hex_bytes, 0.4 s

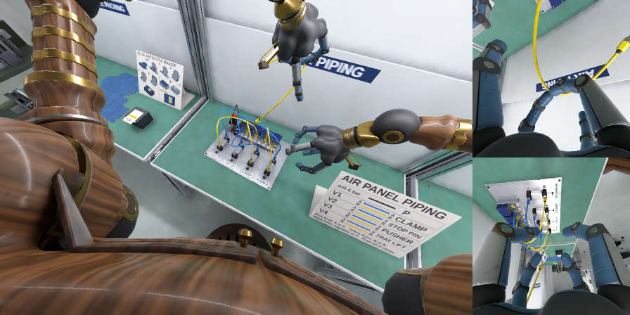R 245 525 330, -46 85 28, -89 -40 -22, 69, tips 0 -44 179, 44 0 179, 0 45 179, -44 0 179. L 226 295 534, 52 77 37, -84 40 36, 0, tips 0 8 163, 116 0 177, -1 -9 163, -115 0 177. Base. Camera 872, 1 86 50, 100 -1 0

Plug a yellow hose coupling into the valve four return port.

7FF7AD7F17EB7FB807A518008008008008008008008008008008008007F07C28487F3808805FF780080080080080080080080080080080080080F7D6800
